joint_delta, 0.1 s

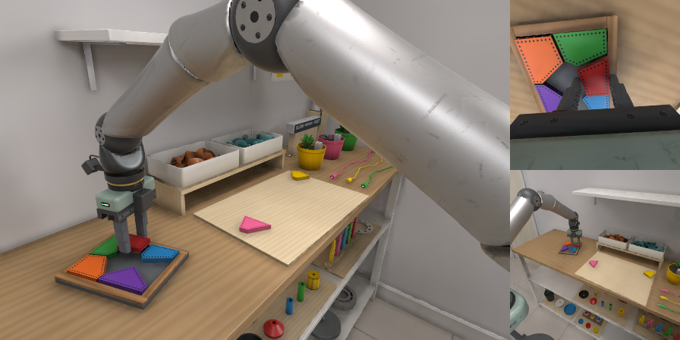R joints -5 52 -3 72 3 56 -19, 683 40 41, 0 0 -100, 35 -94 0, 42. Torso joints 500. Base. Camera 178 301 401, 57 -74 -36, -79 -62 3

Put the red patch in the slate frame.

R499502500501500497501498
